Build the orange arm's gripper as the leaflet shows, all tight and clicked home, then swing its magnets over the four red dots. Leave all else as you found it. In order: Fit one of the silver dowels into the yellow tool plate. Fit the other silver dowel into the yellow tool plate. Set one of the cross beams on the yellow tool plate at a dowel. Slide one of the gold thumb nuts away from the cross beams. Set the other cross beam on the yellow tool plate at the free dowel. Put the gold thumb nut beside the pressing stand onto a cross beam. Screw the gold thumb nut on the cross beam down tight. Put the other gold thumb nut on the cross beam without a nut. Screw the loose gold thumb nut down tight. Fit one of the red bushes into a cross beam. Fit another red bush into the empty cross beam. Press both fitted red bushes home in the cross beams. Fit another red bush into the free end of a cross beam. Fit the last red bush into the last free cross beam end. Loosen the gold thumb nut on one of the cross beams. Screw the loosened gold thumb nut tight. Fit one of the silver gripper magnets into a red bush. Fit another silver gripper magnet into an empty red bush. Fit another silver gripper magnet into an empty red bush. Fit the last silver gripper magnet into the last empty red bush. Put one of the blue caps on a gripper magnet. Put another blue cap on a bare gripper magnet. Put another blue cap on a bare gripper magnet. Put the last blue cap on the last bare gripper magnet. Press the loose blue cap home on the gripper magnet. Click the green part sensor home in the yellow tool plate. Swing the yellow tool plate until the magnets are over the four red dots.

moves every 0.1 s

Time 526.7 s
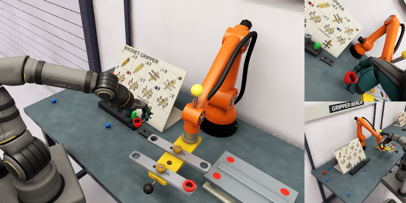C536 R493639413499600499585502552029t513517605i518560605m503558605e397579389

R534500463499507500500e529496506
R534499463500507500500
R534498465500506500500
R536498468500505500500
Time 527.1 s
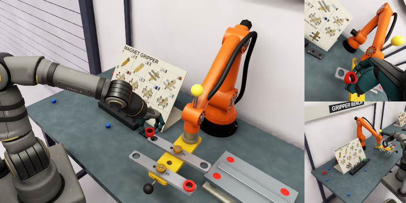C536 R503639402498600499589502546029t513517605i518560605m503558605e407577389

R538499472
R541500475
R542500477
R543498478
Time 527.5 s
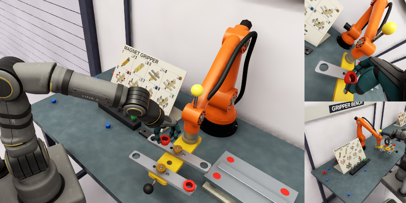C536 R517639392497600498590503543029t513517605i518560605m503558605e420575375

R544498479
R545499480
R546502480e542520470
R545504480
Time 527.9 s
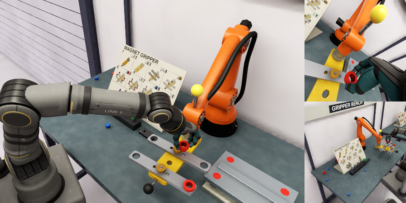C536 R532638385498600499590502543029t513517605i518560605m503558605e435580358

R542510482e539524480
R538516486
R529521491
R519524496e519517489
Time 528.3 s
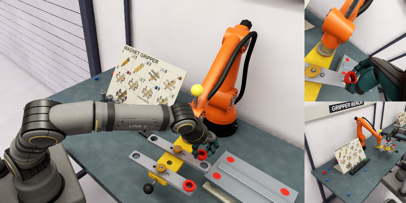C536 R545643380498600499590503543029t513517605i518560605m503558605e448588352

R509521500
R504515500
R501508500500500499500
hold
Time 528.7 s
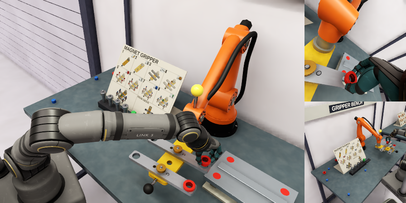C536 R547649380498600498590502543029t513517605i518560605m503558605e451591350

hold
R500500501
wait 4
R499500500
R499501501
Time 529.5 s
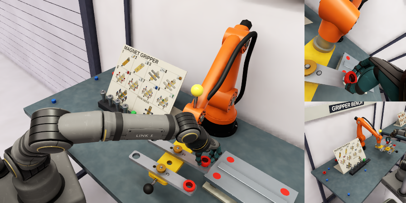C536 R547649380499600498590502543029t513517605i518560605m503558605e450591350

hold
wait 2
R501500500
R502500500
R502501500
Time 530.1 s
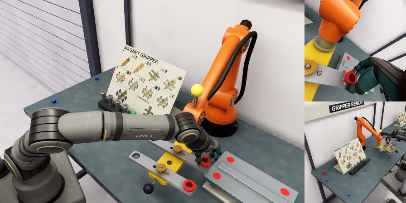C536 R547650380499600498590502543029t513517605i518560605m503558605e450591350

hold
R501502500
R500502500
hold
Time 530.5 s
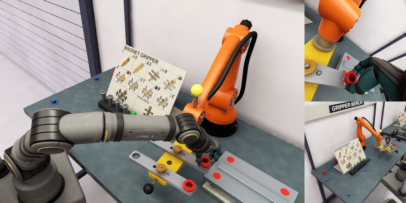C536 R548650380499600498590502543029t513517605i518560605m503558605e451591350

R500501500
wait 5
R500500499
hold
R500501499
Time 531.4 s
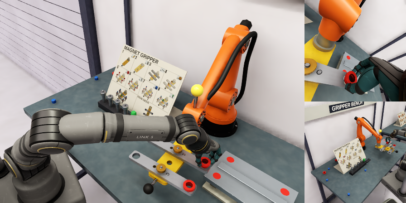C536 R548651380499600498590502543029t513517605i518560605m503558605e451591350

hold
R500501500
R500501500
hold
